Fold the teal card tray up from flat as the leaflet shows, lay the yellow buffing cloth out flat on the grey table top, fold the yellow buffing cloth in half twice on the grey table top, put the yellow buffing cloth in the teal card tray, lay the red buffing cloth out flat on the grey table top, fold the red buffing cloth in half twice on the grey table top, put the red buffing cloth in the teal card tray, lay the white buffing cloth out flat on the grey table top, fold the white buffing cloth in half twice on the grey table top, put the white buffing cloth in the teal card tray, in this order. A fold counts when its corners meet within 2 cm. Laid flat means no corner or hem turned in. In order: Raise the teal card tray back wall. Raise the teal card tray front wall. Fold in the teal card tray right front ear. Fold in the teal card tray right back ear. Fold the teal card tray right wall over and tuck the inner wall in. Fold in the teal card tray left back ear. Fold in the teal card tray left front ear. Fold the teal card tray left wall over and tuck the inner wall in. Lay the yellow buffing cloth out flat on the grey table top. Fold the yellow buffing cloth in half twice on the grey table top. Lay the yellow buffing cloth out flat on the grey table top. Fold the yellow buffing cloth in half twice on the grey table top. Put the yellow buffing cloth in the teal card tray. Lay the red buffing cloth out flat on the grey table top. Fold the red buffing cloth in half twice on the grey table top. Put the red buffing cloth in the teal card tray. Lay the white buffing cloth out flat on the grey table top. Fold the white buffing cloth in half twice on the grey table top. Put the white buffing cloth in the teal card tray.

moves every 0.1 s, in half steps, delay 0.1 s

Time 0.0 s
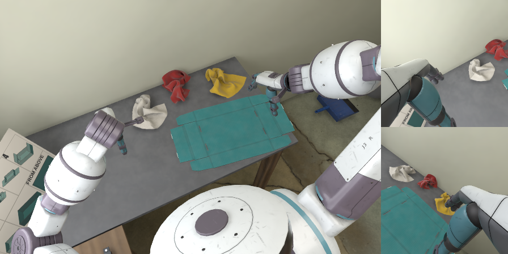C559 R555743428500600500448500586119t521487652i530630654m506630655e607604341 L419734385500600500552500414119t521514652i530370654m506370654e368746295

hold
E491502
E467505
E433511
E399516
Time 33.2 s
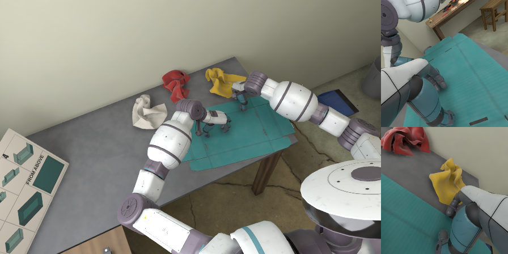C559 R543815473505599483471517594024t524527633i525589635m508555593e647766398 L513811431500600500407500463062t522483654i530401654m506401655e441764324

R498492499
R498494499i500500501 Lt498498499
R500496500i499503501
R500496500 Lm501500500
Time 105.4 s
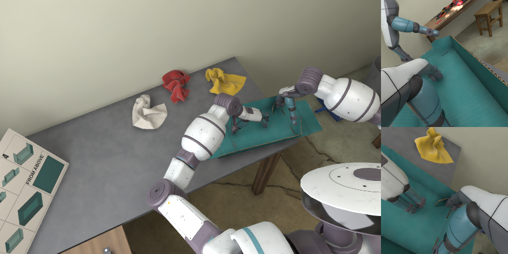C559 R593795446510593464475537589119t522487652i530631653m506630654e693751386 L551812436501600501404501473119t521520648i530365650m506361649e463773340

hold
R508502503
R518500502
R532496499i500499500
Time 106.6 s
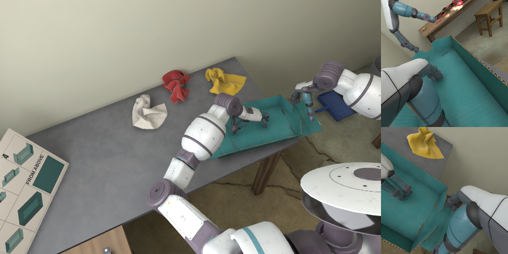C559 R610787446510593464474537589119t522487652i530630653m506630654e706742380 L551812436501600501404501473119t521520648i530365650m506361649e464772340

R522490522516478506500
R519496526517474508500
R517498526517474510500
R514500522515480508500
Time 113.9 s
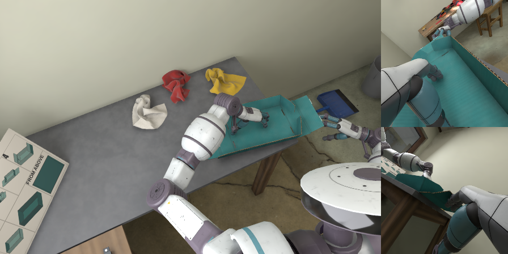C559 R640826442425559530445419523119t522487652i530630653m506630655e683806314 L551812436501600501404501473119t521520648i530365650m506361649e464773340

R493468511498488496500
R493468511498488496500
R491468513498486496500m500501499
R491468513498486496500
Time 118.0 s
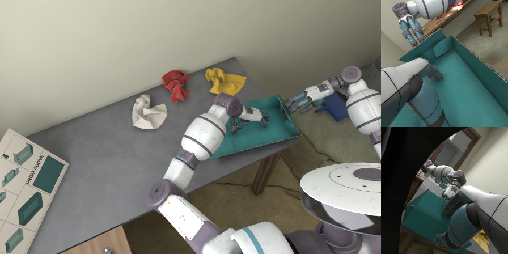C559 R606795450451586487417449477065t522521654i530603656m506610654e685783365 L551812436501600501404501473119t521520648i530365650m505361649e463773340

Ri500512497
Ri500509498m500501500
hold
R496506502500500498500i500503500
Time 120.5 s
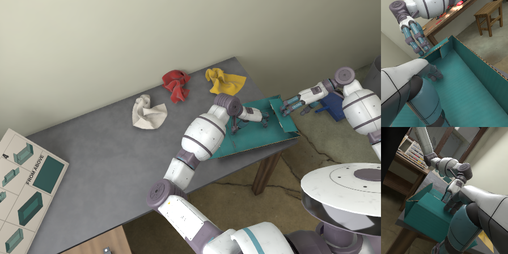C559 R603799449460591489412459475094t521501653i530615654m506616654e685783365 L551812436501600502404501473119t520520648i530365650m505361649e463773340

R506516505m500499501
R505516507m500497501
R505514507m500495501
R508514505m500493501
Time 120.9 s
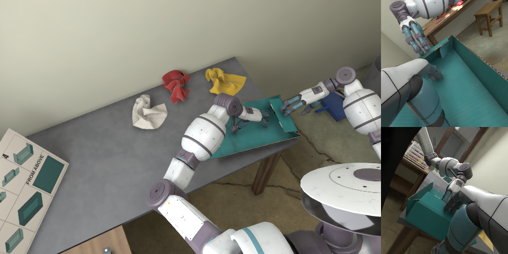C559 R604799449460591489412459475096t521501653i530615654m506621655e685782365 L551812436501600502404501473119t520520648i530365650m505361649e463773340

R508512505m499491501
R508512505m500489500
Rm500488500
Rm500488500
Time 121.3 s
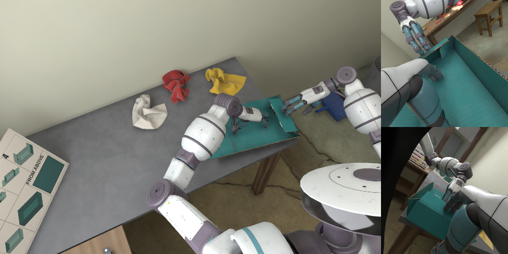C559 R606800449461591489412459475096t521501653i530615654m505620655e686782365 L551812436501600502404501473119t520519648i530365650m505360649e463773340

Rm500489500
Rm500488500
L496530498
L496524498
Rm501490500 L496520498
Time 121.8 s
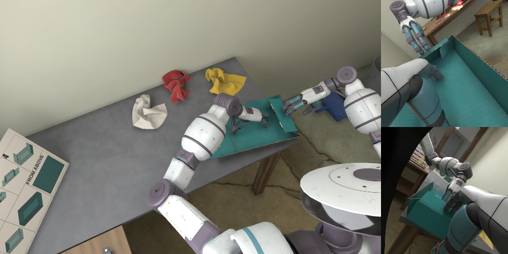C559 R606799449461591489412460475094t521501653i530615654m505616654e686782365 L551812436501600501404501473119t520519648i530365650m505360649e463773340

hold
L498518498
hold
Rm500491501 L498516498
hold
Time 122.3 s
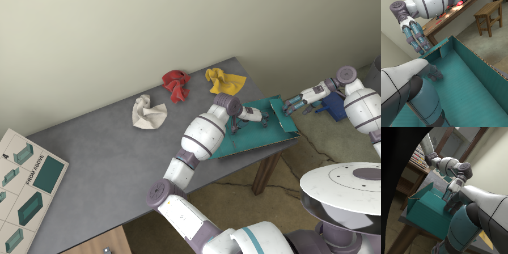C559 R606799450461591489412459475093t521501653i530615654m506614654e686782365 L551812436501600501404501473119t520519648i530365650m505360649e463773340

hold
hold
Rm500492500 L497512494495496510500
Rm499493500 L495506491492492517500t501501500
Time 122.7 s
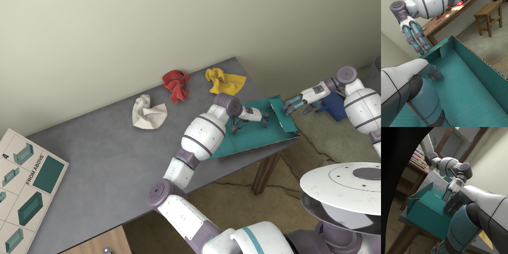C559 R606799450461591489412459475093t521501653i530615654m506614655e686782365 L551812436501600501404501472119t520519648i530365650m505360649e463773340

L493504487487488527500t501502499i500499499m501504501
L493502487485486531500m501507502
R500502502500500500500 L502504504500502496500t500501500i500499500m501511504
Rm500493501 L501512508505508486500m501515505
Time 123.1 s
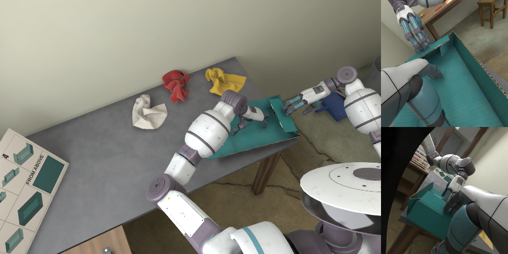C559 R606799450461591489412459475093t521501653i530615654m505614654e686782365 L551810434488599496407488465119t522520648i530364649m505355648e463769343

R498504502m500495501 L495510506m501508503
Rm500498501
Rm500500501
Rm500501500
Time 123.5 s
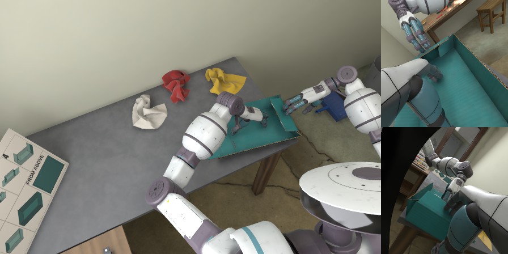C559 R606799450460591489413458474091t521501653i530615654m506610655e686782365 L551811435496600499405496468119t521521648i530363650m506365651e463771341

Rm500501500 L496506498495498508500m499503501
Rm500501500 L495504493493494513500
Rm500502500 L495502491490492523500m499503501
Rm500502500 L493502487487488529500
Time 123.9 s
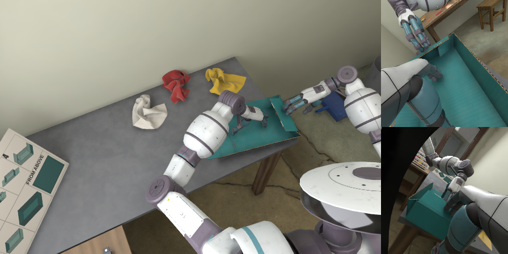C559 R606799450460591489413459474092t521501653i530615654m506612655e686782365 L550810434491600497406490466119t521521648i530363650m506362651e463770342

Rm500503500 L495504487487484531500
L499508488485480529500m500509502
L505510488483476528500m500511503
Rm500502500 L505512490481474528500m500512504
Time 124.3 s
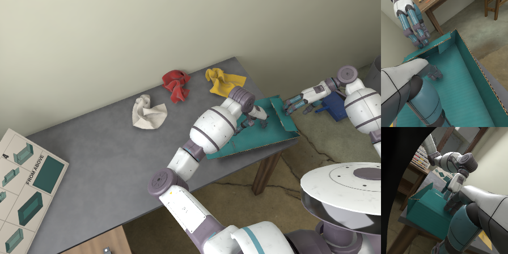C559 R606799450460591489413459475093t521501653i530615654m506614654e686782365 L551807432477597488414474457119t521521648i530363650m506358649e465766347

L507514491481474528500m500511504
L507514489481474528500m499511504
Rm500500501 L505518488481472524500m499511505
L505520486484470520500m498512505
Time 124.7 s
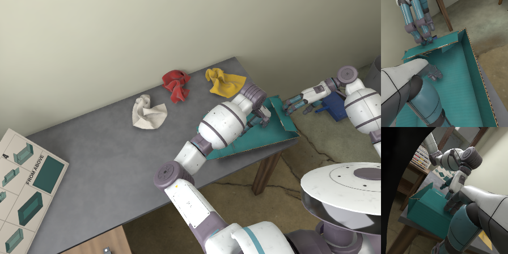C559 R606799450460591489413459475094t521501653i530615654m506616654e686782365 L554804430469592477427461444119t521521648i530363650m507361649e470763353

L503520486484466516500
L505520486487466513500
Rm500498500 L507518489487466511500
L509518489489466509500m499501502
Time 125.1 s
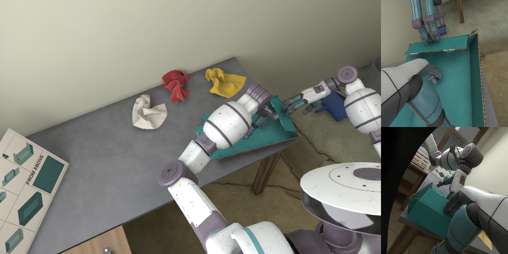C559 R606799450460591489413459474094t521501653i530615654m506616655e686782365 L557804428472590467442456431119t521521648i531364650m505370652e474764354

L511518489489464509500i499499499m500499501
L511516487489464509500m500497501
Rm499498501 L511516489491466507500m500496500
L513518491493466505500i499498499m501495500
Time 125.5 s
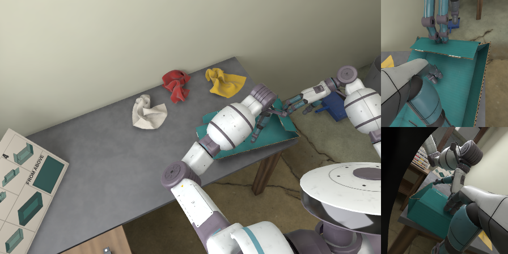C559 R606799450460591489413459474094t521501653i530615654m506616654e686782365 L560803426480589459462454420119t521521648i530364650m505369652e476767354

L515516492494466503500i499500500m500494499
Rm500497500 L515516493494466503500m501493499
L515516495494466501500i501500500m501493499
L517516494494468501500m501492499
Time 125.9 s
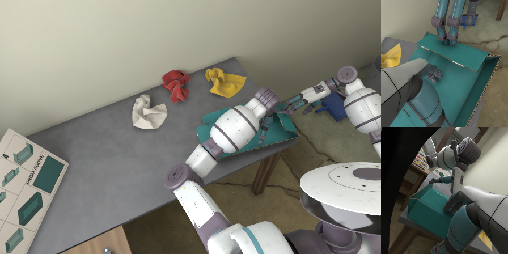C559 R605799450460591489413459474093t521501653i530615654m506615654e686782365 L564803425491590456485456412119t521521648i530364650m505367651e480771353

L515518493498472502500i500499500m501491499
L513518491502478500500
L505522490510490499500m501491499
R500508502 L499524488518500498500m501490499
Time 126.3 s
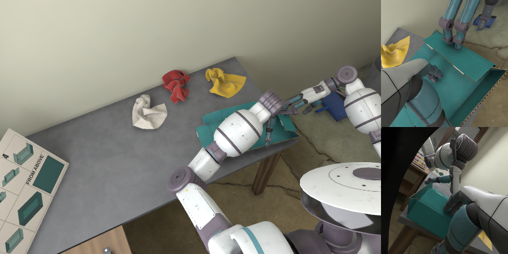C559 R605799450460591489413459474093t521501653i530615654m506615654e686782365 L566804424498593462499462407119t521521648i530363650m506366651e481774351

L497520490518506498500m501490498
L497514494512506499500m501489498
L500510498506504499500
L500508500m500496499
